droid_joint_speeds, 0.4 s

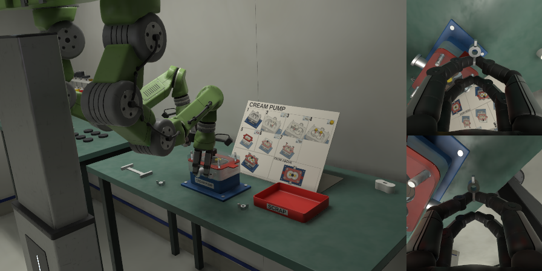R joints -17 -38 74 67 140 134 -69, 369 -69 967, -11 14 -98, -79 -62 0, 0, tips 18 -7 146, 18 7 146, -18 6 146, -18 -5 146. L joints -8 -16 60 68 139 132 2, 501 113 1011, 12 -13 -98, 76 65 0, 0, tips 19 7 146, 18 -8 146, -18 -6 146, -18 5 146. Torso joints 844. Base. Camera -458 -998 1465, 65 71 -29, 72 -69 -7

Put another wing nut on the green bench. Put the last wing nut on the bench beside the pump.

[0.01, -0.04, -0.44, 0.08, 0.41, -0.69, 0.52, 1.00, 0.000, 0.000, 0.000, 0.000, 0.000, 0.000, 0.000, 0.000, 0.000, 0.000, 0.000, 0.000, 0.36, -0.36, -0.22, 0.26, 0.30, -0.40, -0.27, 1.00, 0.000, 0.006, 0.003, 0.000, -0.009, 0.004, 0.000, -0.007, 0.004, 0.000, 0.008, 0.003, 0.001, 0.000, 0.000, 0.000]
